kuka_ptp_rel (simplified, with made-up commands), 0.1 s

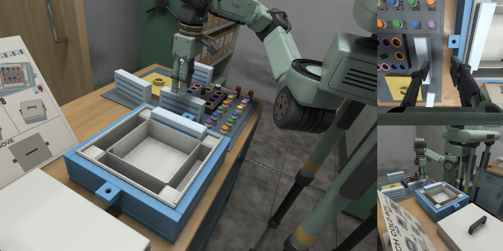R joints 65 106 -61 127 -59 102 -111, 551 20 960, 0 1 -100, -1 100 1, 47. Torso joints 579. Base. Camera 281 576 1260, 31 -75 -58, -87 -47 13

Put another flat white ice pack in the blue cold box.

PTP_REL {A1 1.72, A2 -0.29, A3 -1.45, A4 -0.33, A5 -1.22, A6 -0.67, A7 -2.62}
